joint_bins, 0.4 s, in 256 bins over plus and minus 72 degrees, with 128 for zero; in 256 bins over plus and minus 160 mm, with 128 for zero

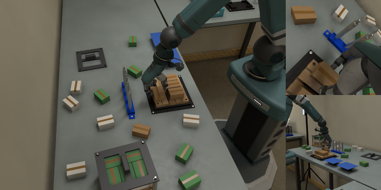R joints 18 13 123 25 -4, 468 -119 63, -32 6 -95, 91 -24 -32, 27, tips 15 17 124, 15 76 126, 6 43 74. Torso joints 523. Base. Camera 826 483 769, -30 -62 -72, -90 44 -1

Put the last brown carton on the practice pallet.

128 123 134 127 128 73 128 128 128 128 128 128 128 128 128 128 128 128 128
